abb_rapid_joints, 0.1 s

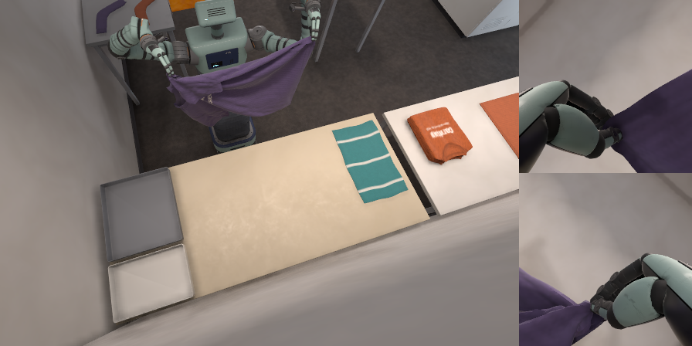R joints 151 94 -89 100 -106 64 -164, 470 -262 664, 69 19 -70, 68 19 71, 0, tips 15 39 102, 18 44 105, 6 43 104. L joints 99 55 14 93 98 -138 62, 468 329 673, 70 -12 -70, -69 12 -71, 0, tips 16 -36 103, 19 -48 106, 7 -45 105. Torso joints 228. Base. Camera 1218 -167 1430, -32 13 -94, 31 95 3
T_ROB_R: MoveAbsJ [151.5,94.3,-89.2,100.1,-105.6,64.4,-163.9], vmax, fine, tool0;
T_ROB_R: g_MoveTo 0.0;
T_ROB_R: Set_thumb [15.1,38.9,102.2];
T_ROB_R: Set_index [17.9,43.8,104.7];
T_ROB_R: Set_middle [5.5,43.3,103.9];
T_ROB_L: MoveAbsJ [98.9,54.5,13.7,93.3,97.8,-138.0,62.3], vmax, fine, tool0;
T_ROB_L: g_MoveTo 0.0;
T_ROB_L: Set_thumb [16.1,-36.3,102.6];
T_ROB_L: Set_index [18.9,-48.4,105.8];
T_ROB_L: Set_middle [7.4,-45.1,104.7];
Set_torso [227.9];
Set_base [0.0,0.0,0.0];

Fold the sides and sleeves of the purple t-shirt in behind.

T_ROB_R: MoveAbsJ [151.6,94.3,-89.1,100.1,-105.7,64.6,-164.0], vmax, fine, tool0;
T_ROB_R: Set_thumb [17.3,65.6,85.5];
T_ROB_R: Set_index [15.9,23.6,92.8];
T_ROB_R: Set_middle [4.1,35.6,99.7];
T_ROB_L: MoveAbsJ [99.0,54.7,13.6,93.3,98.0,-138.1,62.4], vmax, fine, tool0;
T_ROB_L: Set_thumb [17.3,-64.1,86.0];
T_ROB_L: Set_index [15.7,-24.5,93.1];
T_ROB_L: Set_middle [4.5,-34.0,98.5];
Set_base [0.3,-0.1,0.0];
